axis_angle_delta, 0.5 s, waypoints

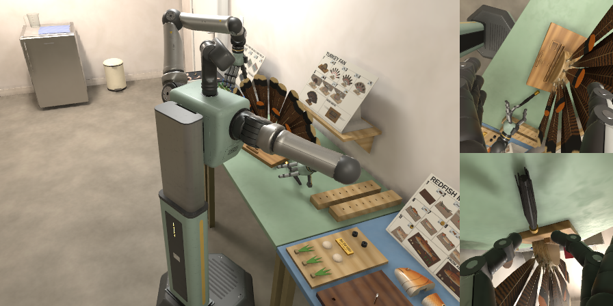R 437 -218 63, 34 65 -68, -85 52 8, 36, tips 0 -28 145, 23 99 132, 0 26 147, -23 102 129. L 431 196 417, 0 0 -100, 99 16 0, 126, tips 0 76 145, 23 -74 147, 0 -74 147, -23 -74 147. Base. Camera -873 -985 1120, 61 57 -54, 69 -72 1

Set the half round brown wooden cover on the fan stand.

right position: -2.7 -0.3 4.5; rotation: -0.94 0.06 0.34 13.4; gripper: 3.6; thumb: 0.0 0.1 0.0; index: 0.0 0.3 -0.3; middle: 0.0 0.0 0.0; ring: 0.0 -0.1 0.1
left position: 0.0 0.0 0.3; rotation: -0.74 -0.68 -0.04 0.1
base: 0.0 0.0 0.0
